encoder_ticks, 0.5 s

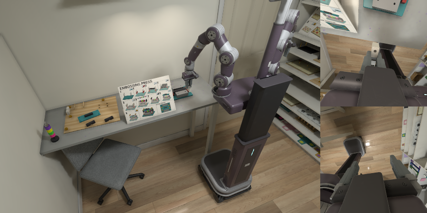R joints 59 10 1 117 0 52 -59, 229 -472 329, 0 0 -100, 0 -100 0, 94. L joints 32 -3 31 123 0 29 -32, 279 327 225, 0 0 -100, 0 -100 0, 17. Torso joints 903. Base. Camera -844 913 1094, 73 -22 -65, -34 -94 -5
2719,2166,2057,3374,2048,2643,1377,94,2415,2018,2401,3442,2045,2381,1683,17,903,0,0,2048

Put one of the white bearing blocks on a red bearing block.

2719,2164,2062,3371,2047,2643,1378,94,2325,2173,2365,3292,2049,2410,1769,0,903,0,0,2048
